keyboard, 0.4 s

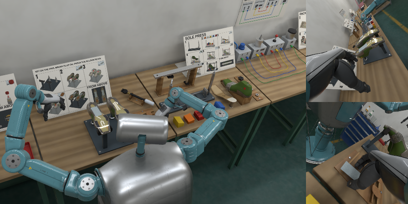R 173 1408 1237, 0 100 0, -82 0 -57, 52, tips 15 14 125, 21 80 125, 4 81 125. L -365 1140 1033, 0 100 0, -62 0 -78, 85, tips 15 3 125, 21 -97 125, 4 -97 125. Base. Camera 1433, 7 70 71, 100 -9 0

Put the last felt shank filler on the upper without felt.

R> d1 f2 x8 thumb 0 6 0 index 0 -5 0 middle 0 -5 0
